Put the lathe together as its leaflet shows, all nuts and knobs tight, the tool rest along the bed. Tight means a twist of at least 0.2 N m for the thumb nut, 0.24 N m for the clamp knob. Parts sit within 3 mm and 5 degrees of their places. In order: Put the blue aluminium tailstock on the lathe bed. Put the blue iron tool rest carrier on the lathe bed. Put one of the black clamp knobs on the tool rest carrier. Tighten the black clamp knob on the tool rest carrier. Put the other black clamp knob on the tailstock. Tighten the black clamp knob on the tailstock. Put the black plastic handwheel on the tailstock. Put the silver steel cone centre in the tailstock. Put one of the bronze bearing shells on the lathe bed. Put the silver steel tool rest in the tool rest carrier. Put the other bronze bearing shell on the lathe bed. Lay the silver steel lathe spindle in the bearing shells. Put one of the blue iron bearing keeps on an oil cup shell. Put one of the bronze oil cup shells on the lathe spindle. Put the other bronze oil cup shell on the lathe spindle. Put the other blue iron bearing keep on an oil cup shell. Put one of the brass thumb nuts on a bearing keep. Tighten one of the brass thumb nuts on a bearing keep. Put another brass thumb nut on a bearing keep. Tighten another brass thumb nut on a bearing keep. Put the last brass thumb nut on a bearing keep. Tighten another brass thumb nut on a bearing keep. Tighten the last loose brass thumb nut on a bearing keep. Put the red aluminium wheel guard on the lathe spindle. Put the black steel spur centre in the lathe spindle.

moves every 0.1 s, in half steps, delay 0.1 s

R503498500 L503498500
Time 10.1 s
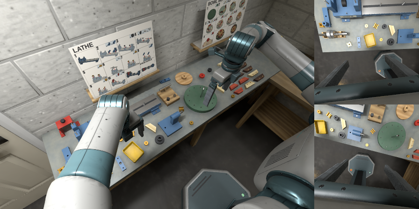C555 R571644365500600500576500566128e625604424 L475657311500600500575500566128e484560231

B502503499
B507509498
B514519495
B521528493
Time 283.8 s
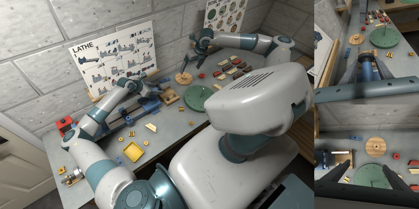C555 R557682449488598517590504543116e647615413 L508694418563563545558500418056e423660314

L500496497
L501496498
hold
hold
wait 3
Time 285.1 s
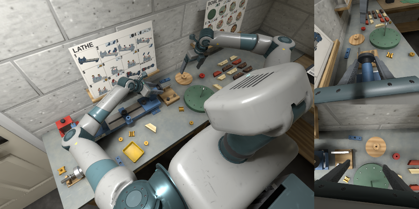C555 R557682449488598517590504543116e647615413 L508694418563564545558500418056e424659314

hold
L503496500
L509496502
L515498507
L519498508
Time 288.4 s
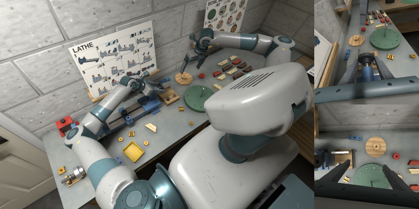C555 R557682449488598517590504543116e647615413 L510694420563564545558500418056e426660316

L488496487
L489496488
L491498489
L492498491
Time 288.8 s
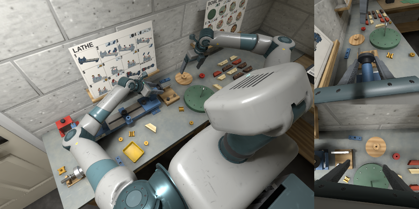C555 R557682449488598517590504543116e647615413 L508694418563563545558500418056e424660314

L492496491
hold
hold
hold
L495496493
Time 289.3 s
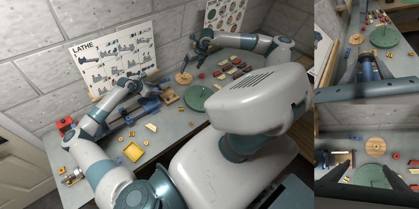C555 R558682449488598517590504543116e647615413 L508694418563563545558500418056e423660313

L491496489
L486496485
L482496484
L480496483
L480496483
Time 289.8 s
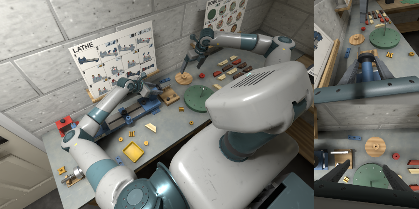C555 R558682449488598517590504543116e648615413 L508694418563563545558500418056e423660313

L479496482
L479496482
L479498482
L480498483
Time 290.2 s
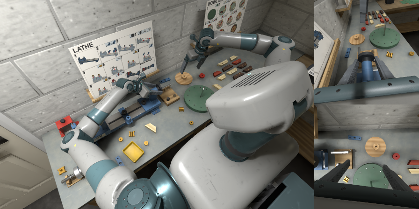C555 R558682449488598517590504543116e647615413 L506694417563563545558501418054e422661312

L485498490499500502490
L492498493500500500460
R503500500 L503500500500500500460 B500500500
hold
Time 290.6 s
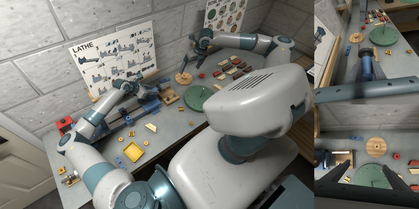C555 R557682448488598517590504543116e647615413 L503694415563563545558500418033e420660310

hold
hold
hold
L500498497
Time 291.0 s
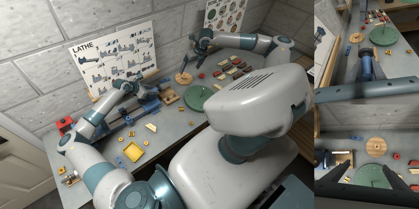C555 R557682448488598517590504543116e647615413 L503694415563563545558500418034e420660310

hold
hold
hold
L501498498
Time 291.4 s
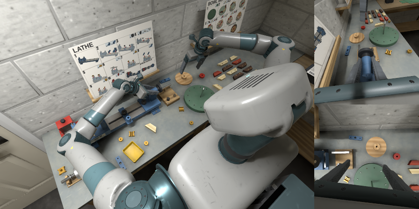C555 R557682448488598517590504543116e647615413 L503694415563563545558500418034e420660310

L500498497
hold
hold
hold
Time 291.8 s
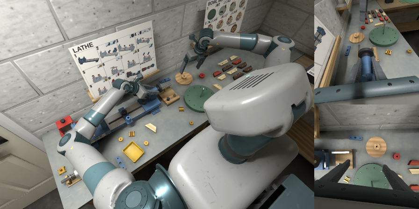C555 R557682448488598517590504543116e647615413 L503694415563563545558500418034e420660310

L500498497500500500534
hold
hold
hold
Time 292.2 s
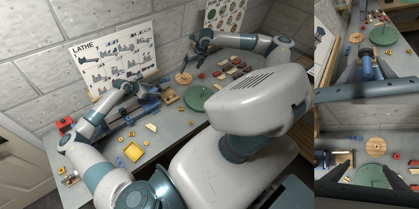C555 R557682448488598517590504543116e647615413 L503694415563563544558500418068e420660310

hold
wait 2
L506498500
L510498503
L513500506
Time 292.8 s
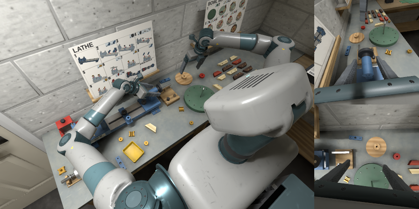C555 R557682448488598517590504543116e647615413 L503694415563563545558500418068e420660310

L513500506
L513500506
L512498505
L512498505
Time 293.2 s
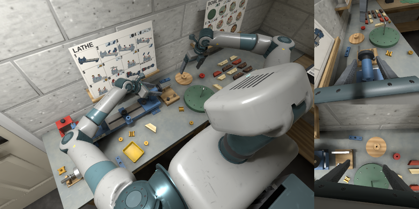C555 R557682448488598517590504543116e647615413 L506694416563563544558500418068e422660312

L512498505
L510500503
L507500504
hold
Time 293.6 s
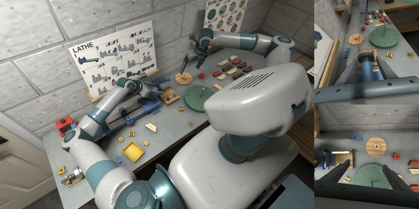C555 R557682448488598517590504543116e647615413 L508694418563563544558500418068e423660313

hold
hold
L500498497500500500460
L500498497500500500460
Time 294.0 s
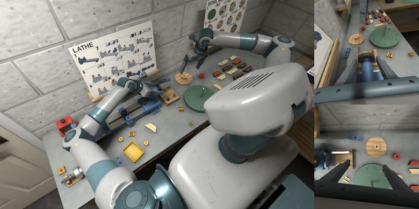C555 R557682448488598517590504543116e647615413 L508695418563563544558500418065e424660314

L500498497500498500460
L500496497500498500490
L500498497500500500490
L500498497500500500490
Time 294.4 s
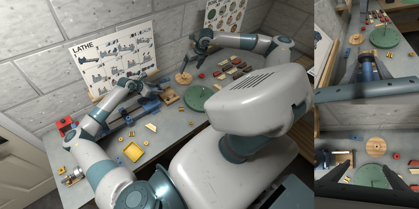C555 R557682448488598517590504543116e647615413 L508695418563564545558500419053e424660314

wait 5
L500496497
L501496498
hold
hold
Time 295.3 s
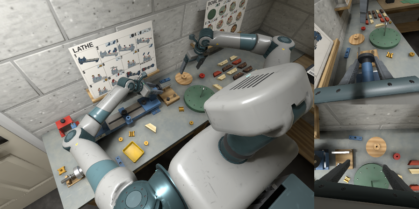C555 R557682448488598517590504543116e647615413 L508695418563564545558500419053e424660314

hold
hold
hold
L501498498
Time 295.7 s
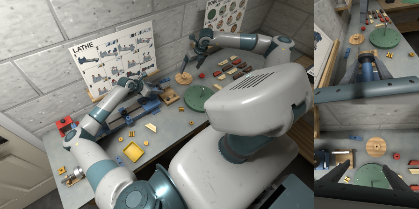C555 R557682448488598517590504543116e647615413 L508694418563564545558500419053e424660314

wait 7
L498498496
hold
L497496495
L495496493
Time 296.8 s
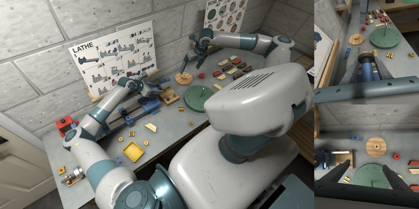C555 R557682448488598517590504543116e647615413 L508695418563564545558500419053e424660314

L495498493
L495498493
L495498493
hold
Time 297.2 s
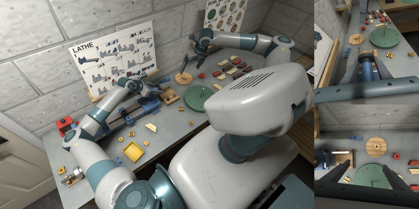C555 R557682448488598517590504543116e647615413 L508694418563564545558500419053e424660314

hold
hold
L498498496
L498498496500500500500
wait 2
L498498496500500500517
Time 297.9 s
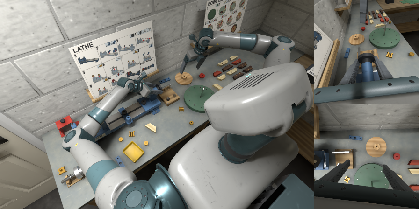C555 R557682448488598517590504543116e647615413 L508694418563563545558500418053e424661314

hold
hold
hold
hold
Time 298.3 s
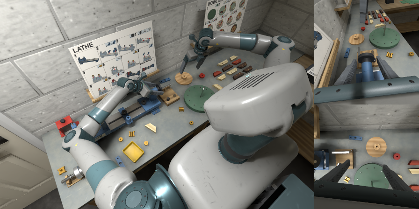C555 R557682448488598517590504543116e647615413 L508694418563563544558500418070e424661313

hold
hold
hold
hold
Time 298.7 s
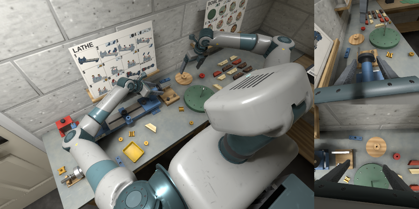C555 R557682448488598517590504543116e647615413 L508695418563563544558500418070e424661314

L486484488
L471470478
L449450464
L440438454502500501503
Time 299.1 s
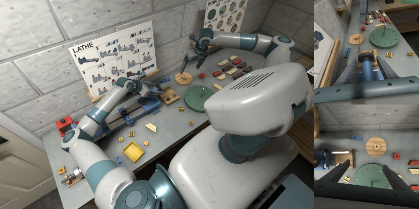C555 R557682448488598517590504543116e647615413 L506693417563564544558500418070e422660312

L451438450505506507500
L474450451508514515497
L498466459510522522500
L513480466512528529500
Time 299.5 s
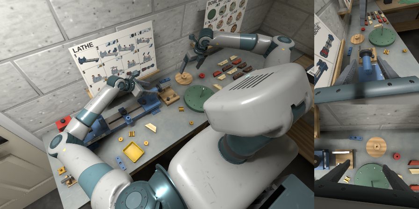C555 R557682448488598517590504543116e647615413 L498684410562565545556504417066e415654306

L525488471514532533500
L529494475515532534497
L534494476515532534507
L535496477515532534500
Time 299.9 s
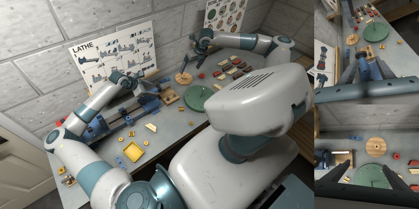C555 R557682448488598517590504543116e647615413 L501681405557572540539519410064e414649310

L536496476515532534500
L536498476515532534496
L536496476515532534500
L535496477515532534500
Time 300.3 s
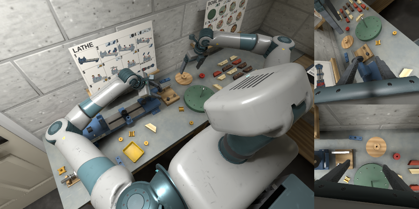C555 R557682448488598517590504543116e647615413 L507681402549579537518532407060e416643316

L535494477515532534500
L535496477515532534497
L535496477515532534500
L534500482515532534500e530456544
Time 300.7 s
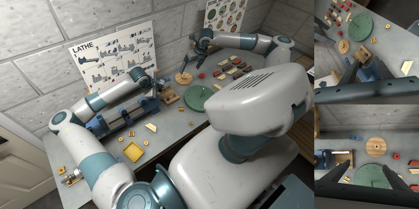C555 R557682448488598517590504543116e647615413 L513681398540584536493542409057e420637322

L531502485515532534500
L532506490515532534496
L530508496515532534500
L528514501515532534500
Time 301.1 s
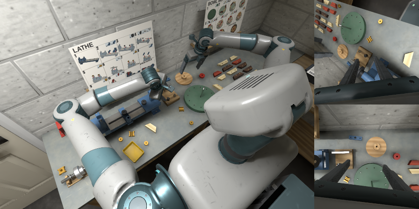C555 R557682448488598517590504543116e647615413 L518681396529588537469546417053e425630329

L525516508515532534500
L524522512515532534497
L521526515515532534507
L521528518517532533500
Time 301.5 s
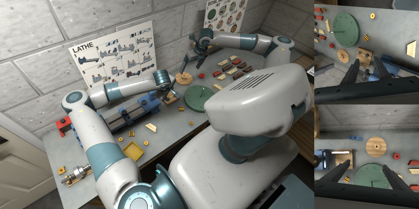C555 R557682448488598517590504543116e647615413 L523684398519589540445544429050e432625336

L520528520517532533500
L520526523517532533496
L521526521515532534500
L523526522515532534495
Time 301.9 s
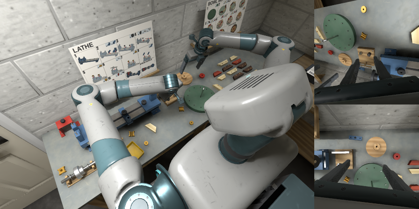C555 R557682448488598517590504543116e647615413 L526689401510588546426537444050e440623342

L524526521515532534500
L521526521517532533500
L521524521517532533500
L521524521517532533496
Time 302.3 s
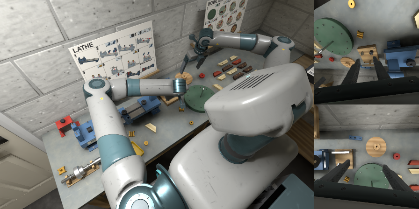C555 R557682448488598517590504543116e647615413 L530694405502585552411525462045e449620347

L522524524517532533500
L520528525517530533500
L518536531514526530500
L514546539512522523500
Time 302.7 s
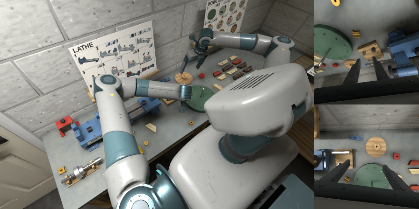C555 R557682448488598517590504543116e647615413 L534698410497580560402510481041e457619351

L509556545508514515500
L504560548505508507503
L500550540
L498536530500500500496
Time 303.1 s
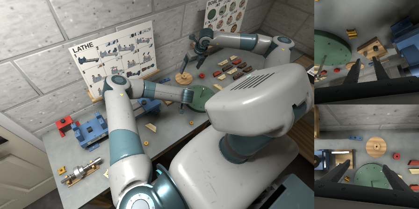C555 R557682448488598517590504543116e647615413 L536707417494576564400500491044e464623353

L500520516
hold
hold
hold
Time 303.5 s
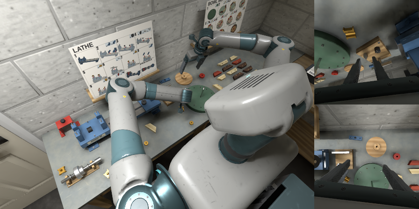C555 R557682448488598517590504543116e647615413 L536712421494577564400499491040e466626353

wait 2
L498500499
L499502502
L499506504500500500503
L499508507
L501508508500500500495
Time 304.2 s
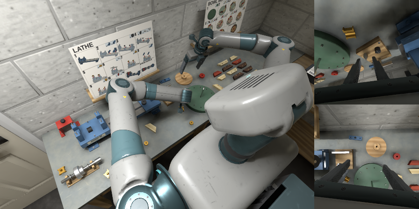C555 R557682448488598517590504543116e647615413 L536713422494576564400500491043e466627353

L501508508501500498493
L501508508
L498508509
L498508509
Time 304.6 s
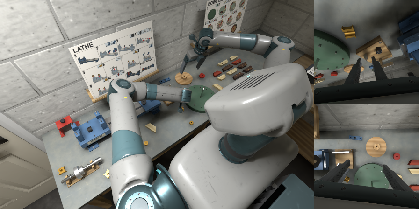C555 R557682448488598517590504543116e647615413 L536715424494576564400500491036e467628353

L501508508
L501508508
L501508508
L499508507e503518497
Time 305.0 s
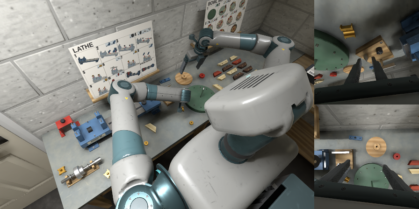C555 R557682448488598517590504543116e647615413 L536717426494576564400500491036e468629353

L498508506500500500503
L498508506
L498508506500500500496
L499510507
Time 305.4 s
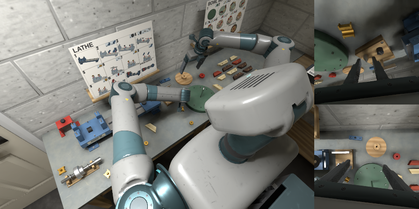C555 R557682448488598517590504543116e647615413 L535718427494576564400500491039e468632353

L499510507
L498508506
L499506504
hold
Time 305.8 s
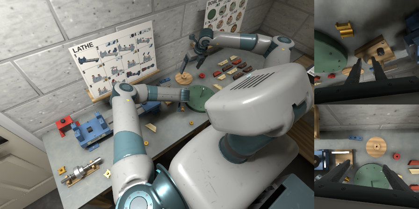C555 R557682448488598517590504543116e647615413 L535720429494577564400500491034e469633353

hold
hold
L500498497500500500465
hold
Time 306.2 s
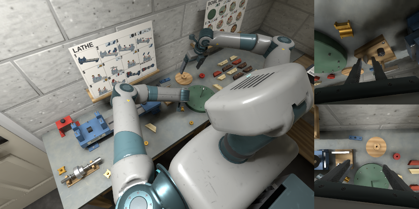C555 R557682448488598517590504543116e647615413 L535721430494576564400500491034e469633353

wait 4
L500496497
L498492496
L498488496
L498484496
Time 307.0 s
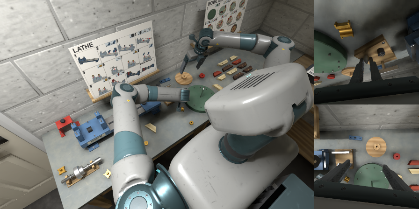C555 R557682448488598517590504543116e647615413 L535721429494577564400500491018e469633353

L498484496
L498482496
L498482496
L498482496
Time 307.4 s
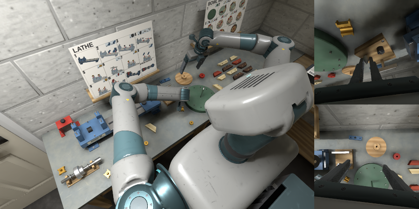C555 R557682448488598517590504543116e647615413 L535719429495577564400500491018e469632353

L498482496
L498482496
L498482496
L498482496
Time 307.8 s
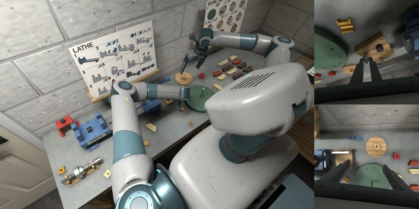C555 R557682448488598517590504543116e647615413 L535716429495576564400500491018e468630353

L498482496
L498482496
L500482497
L500480497
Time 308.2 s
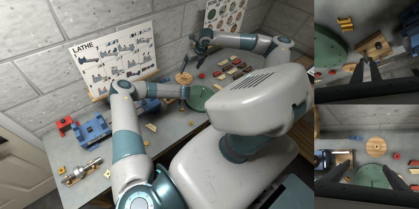C555 R557682448488598517590504543116e647615413 L535714429494577564400500491018e468628353

L500482497
L500484497
L500488497
hold
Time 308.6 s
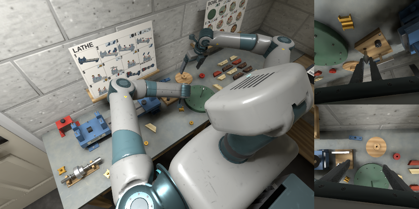C555 R557682448488598517590504543116e647615413 L535711429494577564400500491018e467627353

hold
hold
L502480489
L503464479
